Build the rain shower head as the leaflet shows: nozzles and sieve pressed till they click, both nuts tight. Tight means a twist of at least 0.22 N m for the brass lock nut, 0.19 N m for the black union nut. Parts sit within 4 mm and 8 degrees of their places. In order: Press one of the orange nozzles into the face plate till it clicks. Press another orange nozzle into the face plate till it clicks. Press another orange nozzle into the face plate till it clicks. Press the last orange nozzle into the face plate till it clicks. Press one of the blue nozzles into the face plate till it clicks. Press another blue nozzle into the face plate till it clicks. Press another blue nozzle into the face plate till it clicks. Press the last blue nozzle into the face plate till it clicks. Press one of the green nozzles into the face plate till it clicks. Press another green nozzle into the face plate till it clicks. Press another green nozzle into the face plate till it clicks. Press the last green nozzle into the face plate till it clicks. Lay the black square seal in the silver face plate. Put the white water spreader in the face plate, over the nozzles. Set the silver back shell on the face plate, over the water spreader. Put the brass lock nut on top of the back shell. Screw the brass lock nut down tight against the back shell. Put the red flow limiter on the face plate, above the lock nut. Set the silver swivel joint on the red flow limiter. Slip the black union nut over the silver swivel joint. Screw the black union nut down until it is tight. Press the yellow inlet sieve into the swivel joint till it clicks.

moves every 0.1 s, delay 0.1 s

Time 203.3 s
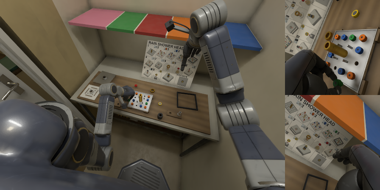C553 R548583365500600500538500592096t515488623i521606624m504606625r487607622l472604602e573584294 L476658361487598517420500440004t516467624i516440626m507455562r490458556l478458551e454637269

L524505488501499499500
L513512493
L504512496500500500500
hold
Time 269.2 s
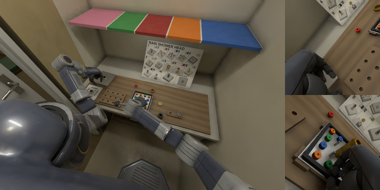C553 R491670351507600501523497597000t519536607i520554608m506545562r490543556l478542551e544619274 L424636381501600500439500421012t516473624i515433626m506457574r490460566l479461560e442623309

Rt500502499i500498499
Rt500499500i499501500
Rt501498500i500502500
Rt500496500i499503499
Rt500495500i499505499m500500501r500500501
Rt499495501i499506500m500499505r500499502l500500503
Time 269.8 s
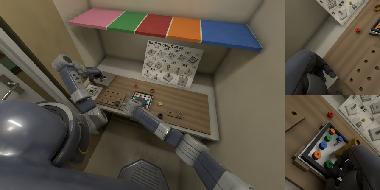C553 R491670351507600502523497597004t519532607i519556607m506545562r490543556l478542551e544619274 L424636381501600500439500421012t516473624i515433626m506457574r490460566l479461560e442623309

Rt499498500m500499506r500498506l501498505
Rt499500500m500500506r500499504l500499503
R500499499t499503499m500501504r500499506l501498505
Ri500502501m500500502r500499505
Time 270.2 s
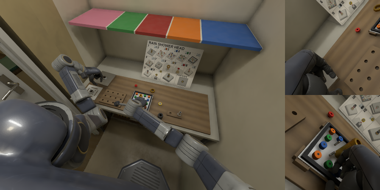C553 R491670351507600502523497597008t518529607i518561607m506544569r490541561l478540555e544619274 L424636381501600500439500421012t516473624i515433626m506457574r490460566l479461560e442623309

Rm500500502
Rm500500502l500500502
R501498499m500500502r500500501l500500501
R501496499m500500502
R501494499i499501500
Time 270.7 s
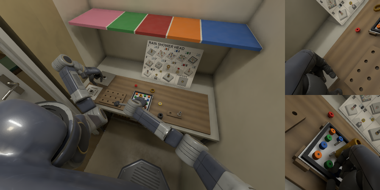C553 R491670351507600502523497597007t518532606i518562608m506545572r490540565l479539559e544619274 L424636381501600500439500421012t516473624i515433626m506457574r490460566l479461560e442623309

R501492499m500500501
R501490499m500499501
R501491498
R500494498i500500499m500499501
